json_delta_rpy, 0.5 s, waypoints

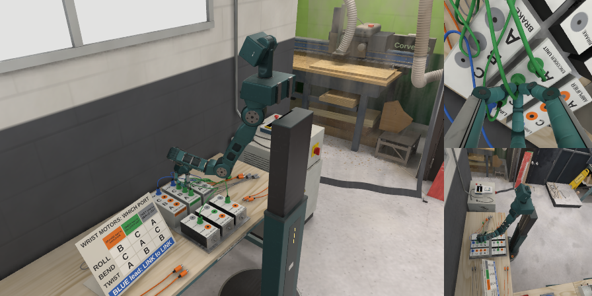R 466 106 158, 1 0 -100, -25 97 0, 4, tips 0 -12 151, 8 5 151, -8 5 150. Base. Camera -713 1184 1252, 56 -67 -48, -78 -63 -2

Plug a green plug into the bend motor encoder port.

{"arm": {"position": {"x": 0.6, "y": -0.7, "z": -7.4}, "rotation": {"roll": 0.0, "pitch": 0.0, "yaw": 0.5}, "grip": 0.00, "thumb": {"thumb_x": 0.0, "thumb_y": 4.9, "thumb_z": -2.0}, "index": {"index_x": -6.0, "index_y": -3.0, "index_z": -3.0}, "middle": {"middle_x": 4.5, "middle_y": -2.5, "middle_z": -1.8}}, "base": {"forward": -0.1, "left": 0.0, "turn_left": 0.0}}
